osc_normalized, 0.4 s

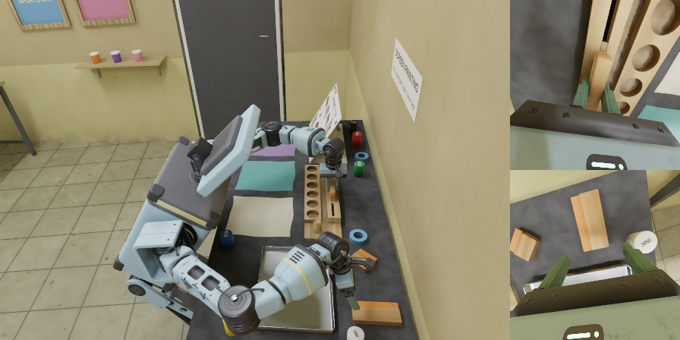R 651 -274 121, 34 0 -94, 0 -100 0, 96. L 612 293 76, 0 -1 -100, -100 0 0, 22. Base. Camera 518 -1008 1112, -15 80 -58, 99 12 -9

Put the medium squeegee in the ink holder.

[0.000, 0.000, 0.000, 0.000, 0.000, 0.000, -0.75, 0.000, 0.000, 0.000, 0.000, 0.000, 0.000, 0.17, 0.000, 0.000, 0.000]
